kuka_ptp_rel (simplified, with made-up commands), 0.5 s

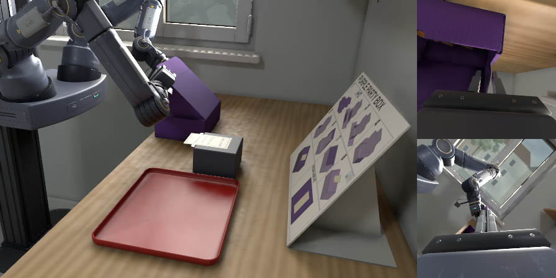R joints 9 61 -7 82 -113 -106 167, 476 -72 208, -27 94 23, 67 1 74, 2. L joints 21 49 36 130 -149 65 131, 514 142 113, 84 2 -54, -6 100 -6, 24. Torso joints 561. Base. Camera 864 -1086 437, -20 90 -38, 97 24 5

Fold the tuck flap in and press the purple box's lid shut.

R: GRIP(0.4)
L: PTP_REL {A1 0.91, A2 -2.90, A3 0.70, A4 4.65, A5 -1.41, A6 1.38, A7 0.61}
